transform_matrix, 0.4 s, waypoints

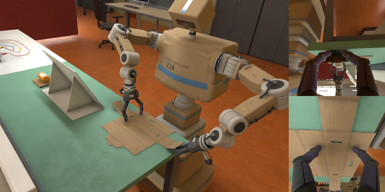R 403 -34 18, 0 21 -98, -100 2 0, 85, tips 0 -50 146, 0 51 146. L 409 292 18, -1 -68 -73, 100 -2 0, 25, tips 0 20 147, 0 -22 147. Base. Camera 1053 690 695, -61 -62 -49, -73 68 6
right matrix: -0.018 -1.000 -0.001 0.403 -0.978 0.017 0.209 -0.034 -0.209 0.005 -0.978 0.018; gripper: 0.085; thumb: 0.000 -0.050 0.146; index: 0.000 0.051 0.146
left matrix: 0.015 1.000 -0.013 0.409 0.732 -0.020 -0.681 0.292 -0.681 0.000 -0.732 0.018; gripper: 0.025; thumb: 0.000 0.020 0.147; index: 0.000 -0.022 0.147
base: 0.000 0.000 0.000

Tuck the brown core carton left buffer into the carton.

right matrix: -0.017 -1.000 -0.001 0.402 -0.978 0.017 0.207 -0.034 -0.207 0.005 -0.978 0.007; gripper: 0.084; thumb: 0.000 -0.051 0.146; index: 0.000 0.049 0.147
left matrix: 0.014 1.000 -0.013 0.409 0.732 -0.019 -0.681 0.283 -0.682 0.000 -0.732 0.017; gripper: 0.003; thumb: 0.000 0.008 0.144; index: 0.000 -0.008 0.144
